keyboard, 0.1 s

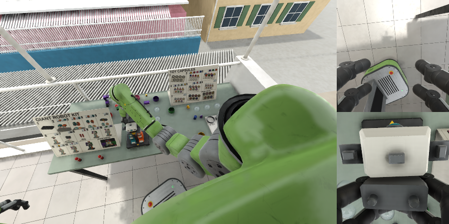R -226 669 403, -1 100 0, -98 -1 -18, 23, tips 18 -19 144, 18 20 144, -18 5 140, -18 -5 140. L -591 626 -70, 1 100 0, -6 0 100, 57, tips 19 36 147, 18 -37 146, -18 -37 147, -18 36 147. Base. Camera 855, 0 82 57, 100 0 0

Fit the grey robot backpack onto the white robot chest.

R> x22
